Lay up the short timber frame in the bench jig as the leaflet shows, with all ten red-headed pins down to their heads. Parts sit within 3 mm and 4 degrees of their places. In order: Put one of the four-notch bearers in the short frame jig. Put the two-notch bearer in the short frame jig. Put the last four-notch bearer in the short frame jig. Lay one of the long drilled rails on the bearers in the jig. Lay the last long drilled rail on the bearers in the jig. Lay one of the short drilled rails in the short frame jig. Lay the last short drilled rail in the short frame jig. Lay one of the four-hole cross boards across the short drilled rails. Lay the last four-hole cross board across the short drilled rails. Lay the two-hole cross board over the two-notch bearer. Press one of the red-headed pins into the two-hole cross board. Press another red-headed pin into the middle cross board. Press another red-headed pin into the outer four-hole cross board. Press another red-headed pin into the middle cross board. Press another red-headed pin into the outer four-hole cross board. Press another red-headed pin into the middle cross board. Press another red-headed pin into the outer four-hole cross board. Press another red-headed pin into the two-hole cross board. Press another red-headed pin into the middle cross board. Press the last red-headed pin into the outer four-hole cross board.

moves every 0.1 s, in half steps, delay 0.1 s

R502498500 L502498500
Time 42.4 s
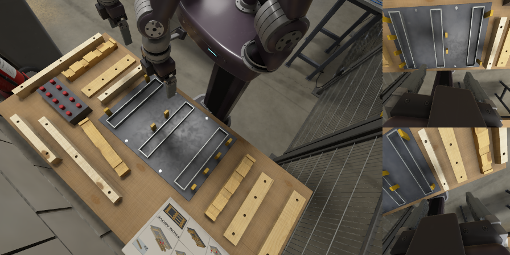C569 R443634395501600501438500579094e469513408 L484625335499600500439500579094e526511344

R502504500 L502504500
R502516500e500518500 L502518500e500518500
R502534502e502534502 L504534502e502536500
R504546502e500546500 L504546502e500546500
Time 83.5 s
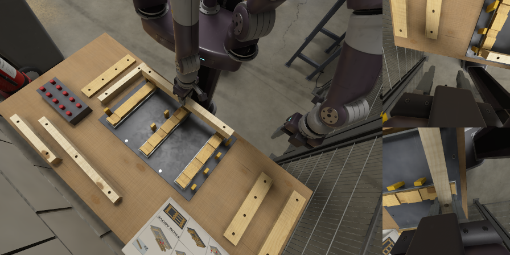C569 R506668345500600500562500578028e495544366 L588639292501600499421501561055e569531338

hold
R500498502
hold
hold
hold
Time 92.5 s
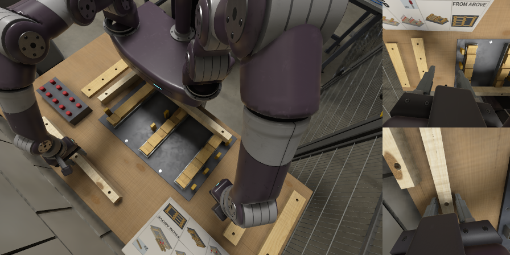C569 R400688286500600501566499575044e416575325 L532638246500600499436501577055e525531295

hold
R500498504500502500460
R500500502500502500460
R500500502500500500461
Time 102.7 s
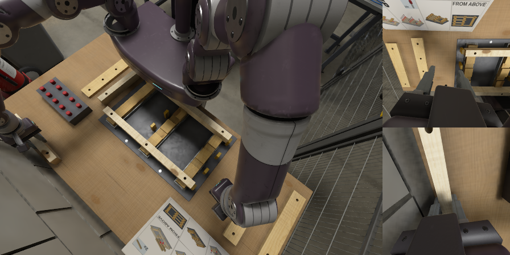C569 R358688300493599491565511576027e393579339 L532638246500600499436501577055e525531295

R506466502
R520438504500502500500
R534416505502504498500
R544408505
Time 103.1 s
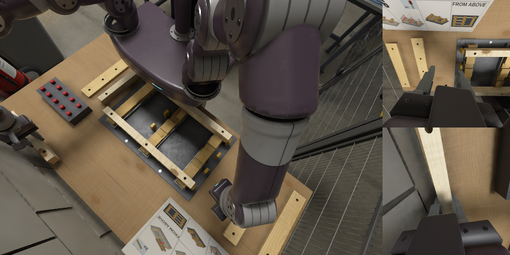C569 R360680300492599491565512575027e395572340 L532638246501600499436501577055e525531295

R546414505502504496500
R540430505502504496500
R534448503
R524470503502502498500
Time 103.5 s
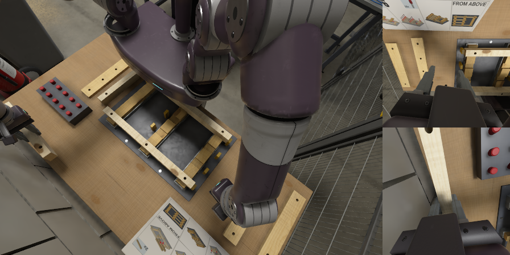C569 R369664300494600492567510573027e402557343 L533638246500600499436501577055e525531295

R514486504
hold
R502498502
hold
hold
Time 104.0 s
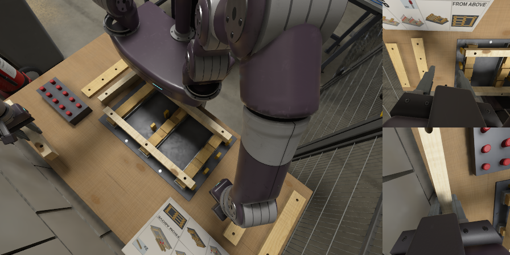C569 R372661300495600493568509573027e404554343 L532638246500600499436501577055e525531295

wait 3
R502496504
hold
R500496502
hold
hold
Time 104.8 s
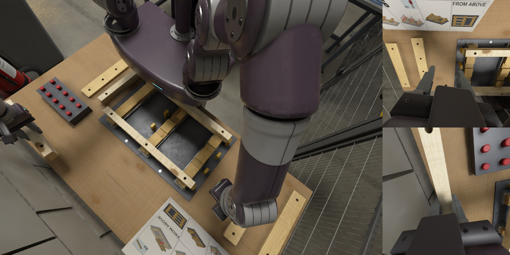C569 R372661301495600493568509573027e404553343 L532638246500600499436501577055e525531295

B499502501
B494509504
B487518509
L508500502 B479528514
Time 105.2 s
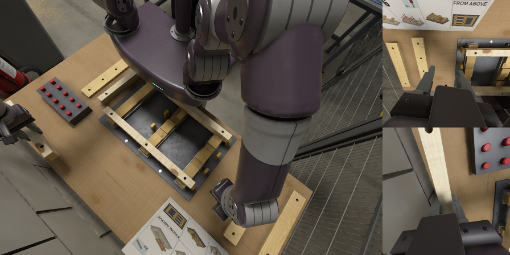C569 R373661300495600493568509573027e406553343 L534638246501600499436501576055e527531295

B473536518
B467543521
B463548524
B461552526
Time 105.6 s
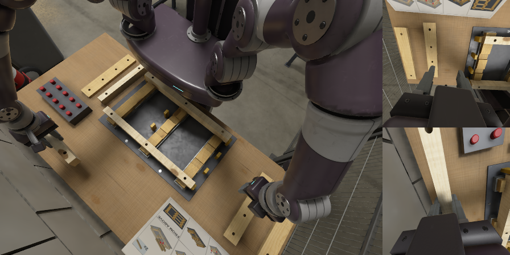C569 R395661294495600493564509576027e426553338 L559638248501600499432501573055e549531296

B460553527
B459553526
B461551525
B464548524
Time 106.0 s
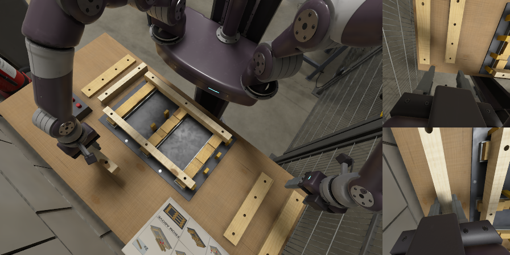C569 R430661286495600493558509581027e457553333 L596639253501600499426501568055e582531300

B468542522
B473535518
B480527513
B487518508
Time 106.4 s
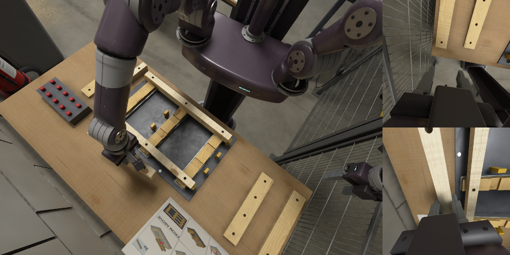C569 R459661281496600492553509584027e482554330 L627639259500600499422501563055e610531306

B494508504
hold
hold
hold
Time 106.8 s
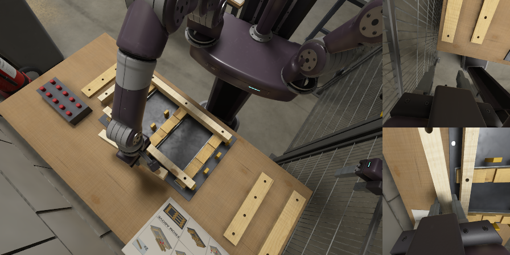C569 R466661281496600492551509585027e489554329 L635638261500600499421501562055e616531307

hold
hold
hold
hold
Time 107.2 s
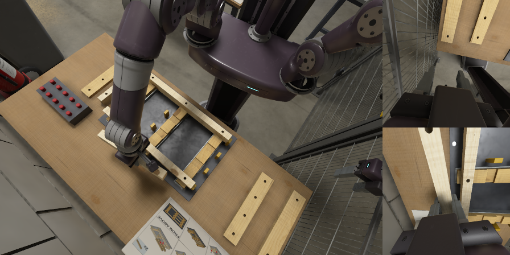C569 R466661281496600492551509585027e489553329 L635639261501600499421501562055e617531307

hold
R514498508500502500500
R534498513502504498500
R560500521504506498500
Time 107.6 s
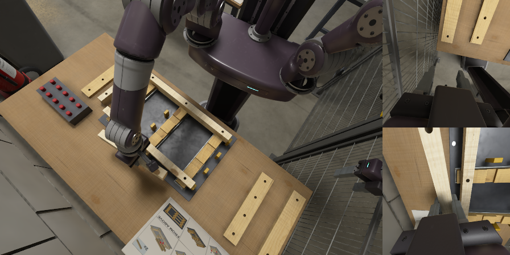C569 R467661281496600492552509585027e490553329 L634638261501600499421501562055e617531307

R583502526504508496500
R597504530504510496500
R601504532506510494500
R599510532506510494500
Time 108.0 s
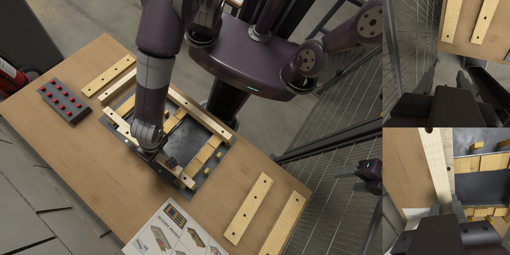C569 R483662285498600495557506582027e498549330 L634638261501600499421501562055e617531307

R591514530506510494500
R573520524504508494500
R552524519502506496500
R530524511
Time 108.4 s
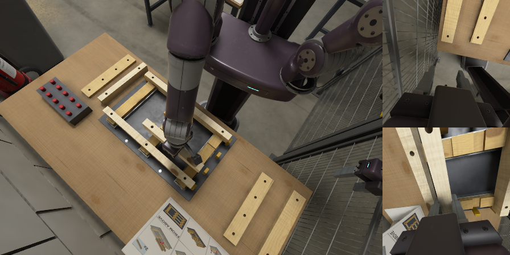C569 R503666291501600499563500578027e508549328 L634639261501600499421501562055e617531307

R512518508502502498500
R504508504
R500502502
hold
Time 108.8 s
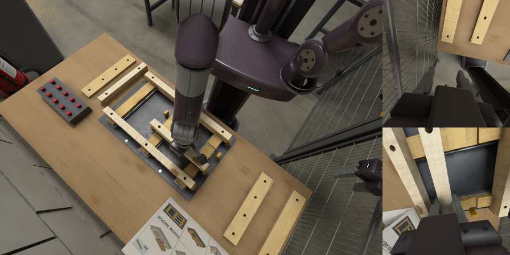C569 R506669292502600500564499577027e509551327 L634639261501600499421501562055e617531307

hold
hold
R502504502498498500500
R504512504
R502516504498498498500
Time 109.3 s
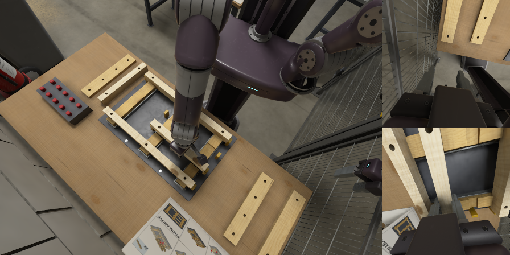C569 R506670292502600499564499577027e509551327 L634638261501600499421501562055e617531307

R500516502
R496512504
R494508506
R496508506502500504500
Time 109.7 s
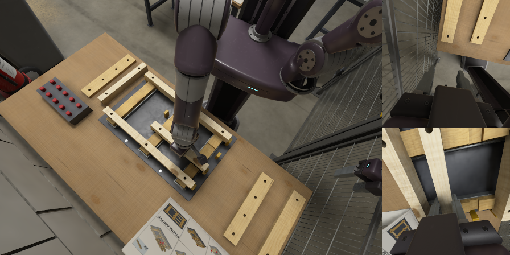C569 R506674293503600498563499578027e508554325 L634639261501600499421501562055e617531307

R498510502504500506500
R502514500
R502514502502500502500
R500512502
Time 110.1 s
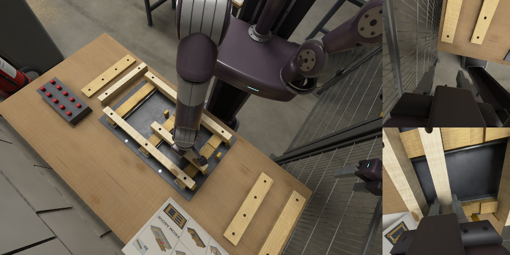C569 R506677292500600500563499578027e509557323 L634639261501600499421501562055e617531307

R500508502
hold
hold
hold
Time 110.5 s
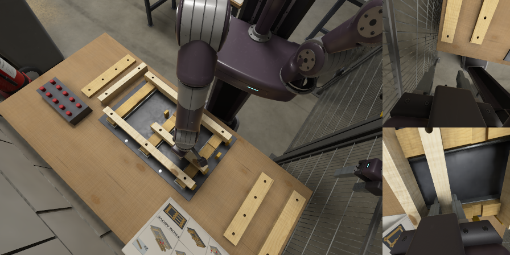C569 R506678292500600501563499578027e510558322 L634638261501600499421501562055e617531307

hold
R498500502500500500512
hold
R500498502
hold
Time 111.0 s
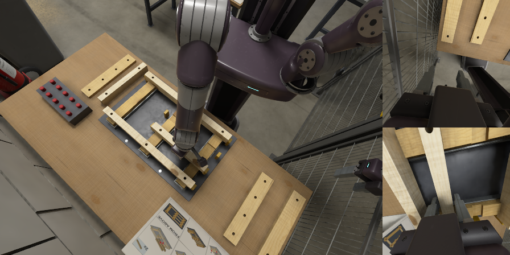C569 R506679292500600501563499578039e509558322 L634639261501600499421501562055e617531307

R498494504
R498484504
R498470504
R494460510500496500500
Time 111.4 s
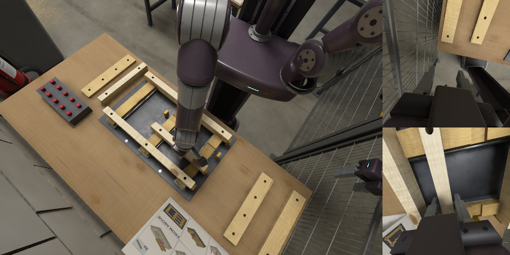C569 R506676293500600501563499578039e510555324 L634639261501600499421501562055e617531307

R484460522500490500500
R467470545500480500500
R449482565500468500505
R440492577500462500500
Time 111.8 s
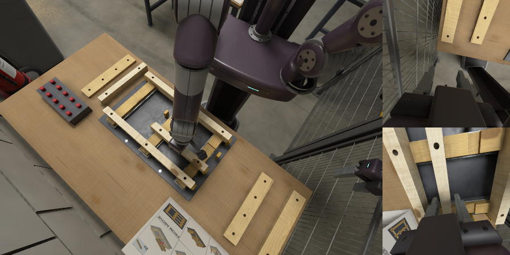C569 R503670297500600500557500582039e507550328 L634639261501600499421501562055e617531307

R438498581500460500500
R440500583502460500500
R440502583502462502500
R438502583502462502500
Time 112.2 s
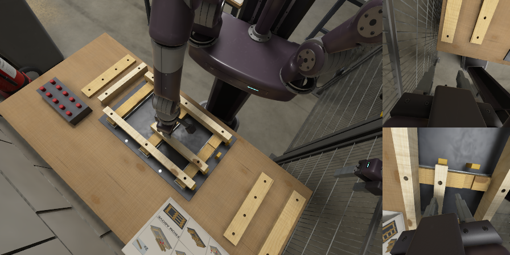C569 R490669313501600500532500595044e498545335 L634638261501600499421501562055e617531307

R436500583500460502500
R438500583500460500500
R438500583502460500500
R438502583502460502500
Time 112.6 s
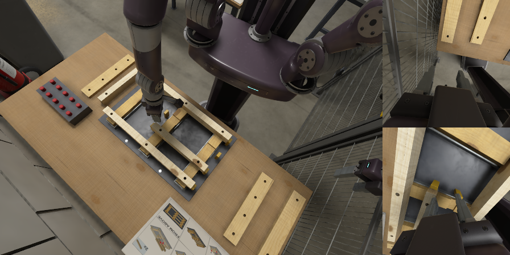C569 R476669332501600500500500600044e484543347 L634638261501600499421501562055e617531307

R438502583502460502500
R438502583502460502500
R438502585502462500500
R438502583500462500500
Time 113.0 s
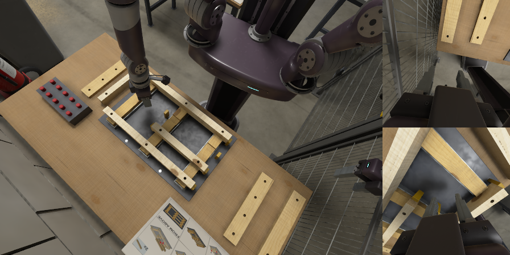C569 R463669348501600500471500596044e472543359 L634638261501600499421501562055e617531307

R436500583500460502500
R438500583502460502500
R440502583502460502500
R440506581502462502500
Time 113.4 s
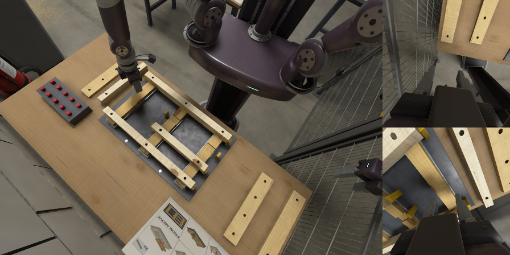C569 R452670363501600500449501586044e466544369 L634638261501600499421501562055e617531307

R442514577502464502500
R451524565502470502500
R463530549502476502500
R479530530502486502500
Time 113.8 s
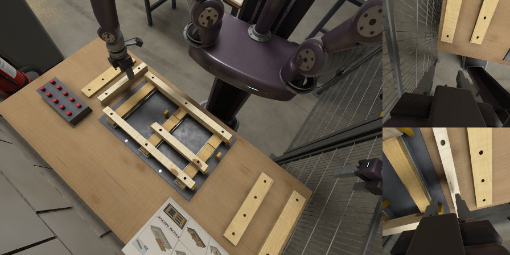C569 R440673378501600499429501570044e459548381 L634638261501600499421501562055e617531307

R492524514
R498512504
R500502502500500500500
hold
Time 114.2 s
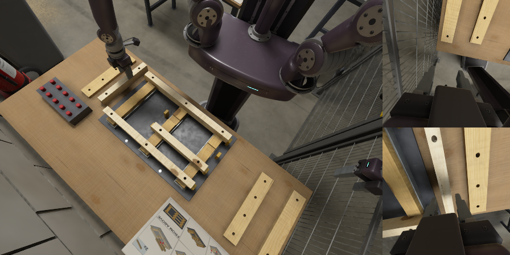C569 R438678382501600500424501565044e455553384 L634638261501600499421501562055e617531307

hold
R500514500
R500528500
R500540502
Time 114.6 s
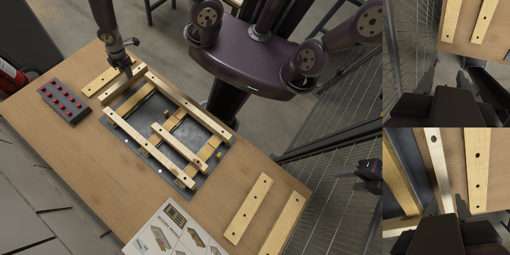C569 R437679382501600500424501565044e455554384 L634638261501600499421501562055e617531307

R500542502
R502532502
R502520500
hold
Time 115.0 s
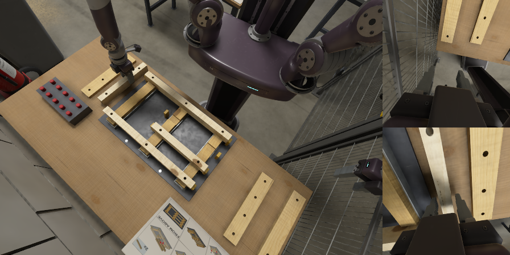C569 R437687382501600500424501565044e451561383 L634638261501600499421501562055e617531307

hold
R500498502
R500500502500500500460
R500500502500500500460
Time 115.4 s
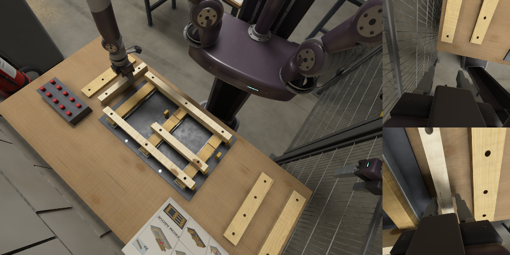C569 R437688382501600500424501565044e450562383 L634638261501600499421501562055e617531307

R502500500500500500460
R502498500500500500490
R502498500500500500490
R500500502500500500490
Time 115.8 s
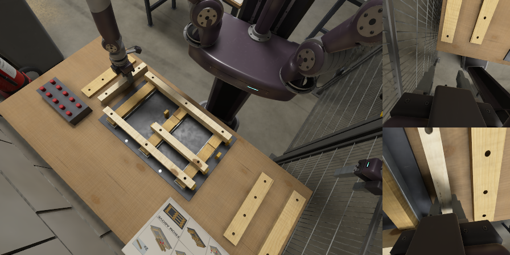C569 R438688382501600500424501565027e450562383 L634638261501600499421501562055e617531307

hold
hold
hold
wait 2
R502482500 L490508498
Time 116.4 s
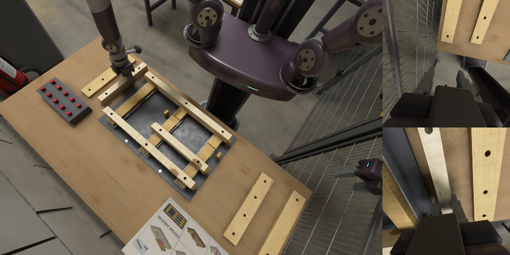C569 R437688382501600500424501565027e450562383 L634638261501600499421501562055e617531307

R504460500 L474518493
R508428494500504500500 L452534483
R516406486500508500500 L433548475
R533404471500518500500 L423556470
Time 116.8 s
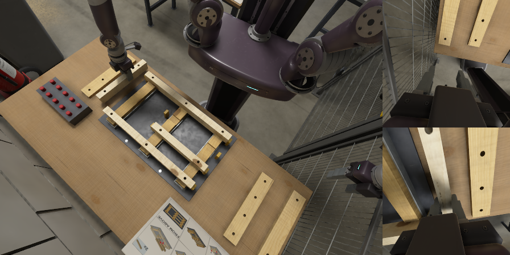C569 R438678381501600500426500567027e457550383 L626644259501600499421501562055e613534301

R553418455500526498500 L417558470498500502519
R567448443500534498500 L415558470
R573474436498538498500 L415558470
R575492436498540498500 L415560470
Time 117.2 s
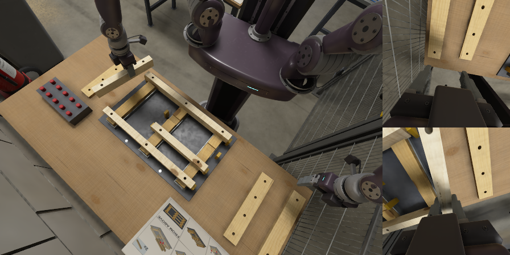C569 R449664371500600501441499581027e470539375 L609656252501600499421501562074e604543291

R575496436498540498500 L413558470
R577498434498538498500 L415558470
R577498434498538498500 L415558470
R577498434500540498500 L419558470
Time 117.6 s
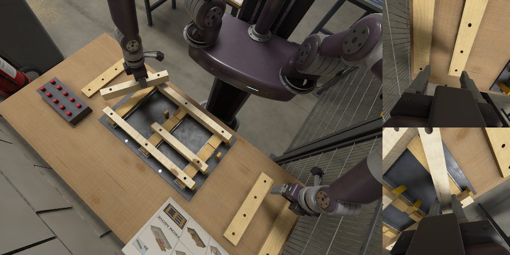C569 R463663359501600501463499593027e476537366 L593667246501600499421501562074e596551284

R577498434500540498500 L425554472
R575496434498540498500 L438548479
R575496434498540498500 L454542485
R575494432498540498500 L472530491
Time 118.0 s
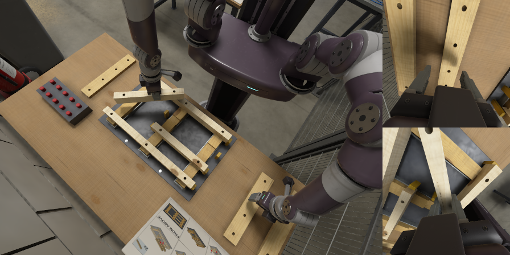C569 R480664344501600501495499600027e488537351 L576680240501600499421501562074e584566278

R575494432498538498500 L486518494
R575494432498538498500 L494508498
R573494430498540498500
R573494430498540498500
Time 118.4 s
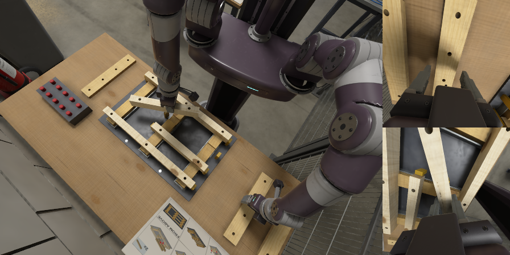C569 R494664332502600501520499598027e497537342 L573684239500600499421501562074e583568277

R573494430498540498500
R573498432498538498500
R571502436498536498500
R561512445498532500500
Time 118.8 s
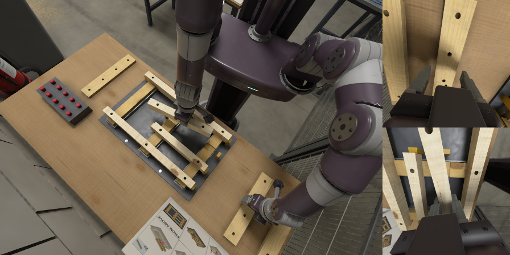C569 R509664318502600500547499588027e510538335 L573684239500600499421501562074e583568277

R547520457498524500500
R527522475498514498500
R514518490498508498500
R504510498
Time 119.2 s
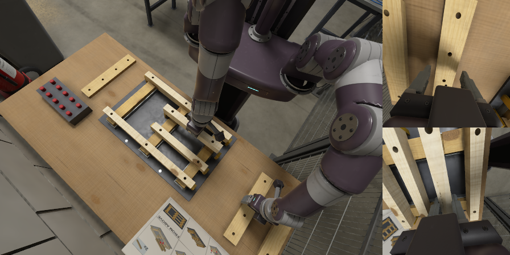C569 R519668309502600499562499578027e518543330 L574684239500600499421501562074e583568277

hold
hold
hold
hold
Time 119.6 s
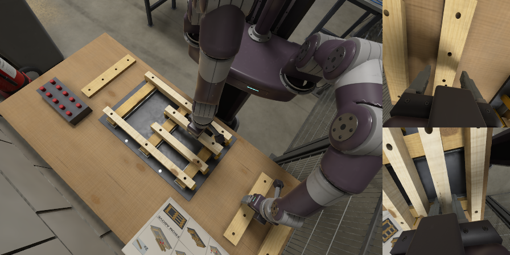C569 R519669309502600499563500577027e518544329 L574684239500600499421501562074e583568277

R498504504502498502500
R498510504504498504500
R498512502
R500512500500502502500
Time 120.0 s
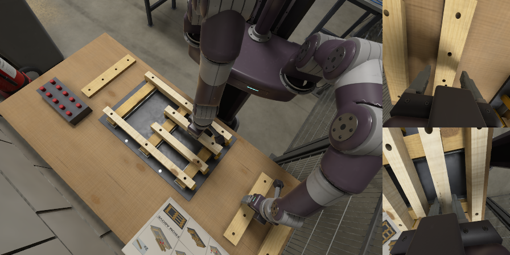C569 R519671309501600501563499578027e518545327 L574684239500600499421501562074e583568277

R500514502
R500516504
R498518504
R498520502
